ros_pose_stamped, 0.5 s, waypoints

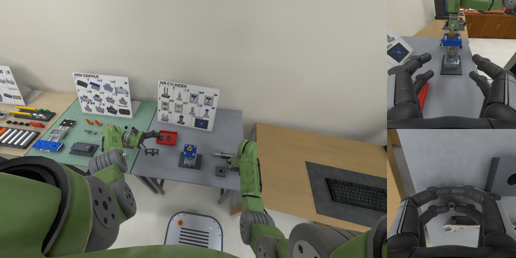R 450 -196 4, 0 0 -100, 0 100 0, 0, tips 19 -7 130, 18 4 130, -18 12 131, -18 -12 131. L 461 258 160, 0 -97 -26, -100 0 0, 72, tips 18 44 147, 18 -44 147, -18 -43 147, -18 44 146. Base. Camera 106 12 843, 58 8 -81, 14 -99 0
right_pose: {position: {x: 0.4496, y: -0.1964, z: 0.0043}, orientation: {x: -0.001, y: 1.000, z: 0.001, w: 0.001}}
right_gripper: {position: 0.0000}
right_thumb: {thumb_x: 0.0186, thumb_y: -0.0066, thumb_z: 0.1300}
right_index: {index_x: 0.0184, index_y: 0.0045, index_z: 0.1302}
right_middle: {middle_x: -0.0184, middle_y: 0.0115, middle_z: 0.1313}
right_ring: {ring_x: -0.0184, ring_y: -0.0118, ring_z: 0.1312}
left_pose: {position: {x: 0.4612, y: 0.2584, z: 0.1597}, orientation: {x: 0.560, y: -0.560, z: 0.431, w: 0.431}}
left_gripper: {position: 0.0722}
left_thumb: {thumb_x: 0.0184, thumb_y: 0.0440, thumb_z: 0.1466}
left_index: {index_x: 0.0184, index_y: -0.0442, index_z: 0.1467}
left_middle: {middle_x: -0.0184, middle_y: -0.0434, middle_z: 0.1469}
left_ring: {ring_x: -0.0184, ring_y: 0.0443, ring_z: 0.1464}
base: {forward: 0.0000, left: 0.0000, turn_left: 0.000}

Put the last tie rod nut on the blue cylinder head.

right_pose: {position: {x: 0.4498, y: -0.1972, z: 0.0135}, orientation: {x: -0.001, y: 1.000, z: 0.000, w: 0.001}}
right_thumb: {thumb_x: 0.0186, thumb_y: 0.0055, thumb_z: 0.1219}
right_index: {index_x: 0.0184, index_y: -0.0130, index_z: 0.1172}
right_middle: {middle_x: -0.0184, middle_y: -0.0094, middle_z: 0.1172}
right_ring: {ring_x: -0.0184, ring_y: 0.0092, ring_z: 0.1172}
left_pose: {position: {x: 0.4611, y: 0.2584, z: 0.1596}, orientation: {x: 0.560, y: -0.560, z: 0.431, w: 0.431}}
left_gripper: {position: 0.0719}
left_thumb: {thumb_x: 0.0184, thumb_y: 0.0439, thumb_z: 0.1466}
left_index: {index_x: 0.0184, index_y: -0.0443, index_z: 0.1467}
left_middle: {middle_x: -0.0184, middle_y: -0.0437, middle_z: 0.1469}
left_ring: {ring_x: -0.0184, ring_y: 0.0439, ring_z: 0.1472}
base: {forward: 0.0000, left: 0.0001, turn_left: 0.000}
